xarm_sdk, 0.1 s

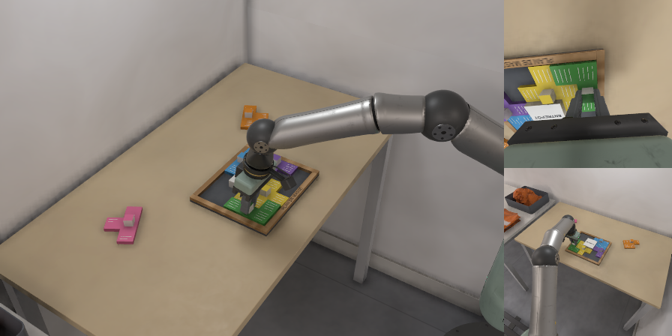R 685 294 41, 19 1 -98, 0 100 1, 21. Base. Camera 126 1115 965, 43 -64 -63, -83 -55 -1
arm.set_servo_cartesian([685.1, 293.8, 40.6, 179.6, 11.0, -179.8])
arm.set_gripper_position(161)
base.move(0.0, 0.0, 0.0)

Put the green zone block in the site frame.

arm.set_servo_cartesian([684.8, 292.4, 37.1, 179.6, 11.0, -179.8])
arm.set_gripper_position(0)
base.move(0.0, 0.1, 0.0)
